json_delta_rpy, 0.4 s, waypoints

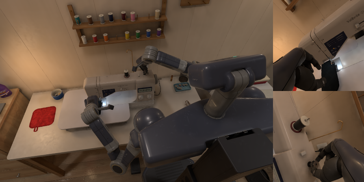R 528 117 1073, 7 -28 -96, 91 40 -5, 7, tips 15 31 124, 15 61 125, 7 44 67, -10 41 60, -21 40 54. L 400 455 973, 31 2 -95, -95 -6 -31, 12, tips 15 -28 125, 15 -66 126, 6 -44 74, -10 -40 66, -22 -39 60. Base. Camera -184 306 1749, 63 -11 -77, -22 -97 -4

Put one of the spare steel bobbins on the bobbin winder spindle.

{"right": {"position": {"x": 0.3, "y": 0.5, "z": -2.0}, "grip": 0.00, "thumb": {"thumb_x": -0.3, "thumb_y": 6.0, "thumb_z": -2.0}, "index": {"index_x": 0.8, "index_y": -5.8, "index_z": -1.7}, "middle": {"middle_x": -0.1, "middle_y": 0.0, "middle_z": -0.2}, "ring": {"ring_x": -0.1, "ring_y": 0.2, "ring_z": -0.2}, "little": {"little_x": 0.4, "little_y": 0.0, "little_z": -0.1}}, "left": {"position": {"x": 0.1, "y": -0.1, "z": 0.0}, "thumb": {"thumb_x": 0.1, "thumb_y": -0.7, "thumb_z": -0.1}, "index": {"index_x": -0.1, "index_y": 0.2, "index_z": 0.0}, "middle": {"middle_x": 0.0, "middle_y": -0.1, "middle_z": -0.5}, "ring": {"ring_x": 0.0, "ring_y": 0.2, "ring_z": -0.2}, "little": {"little_x": 0.1, "little_y": 0.0, "little_z": 0.1}}, "base": {"forward": -0.2, "left": 0.0, "turn_left": 0.0}}
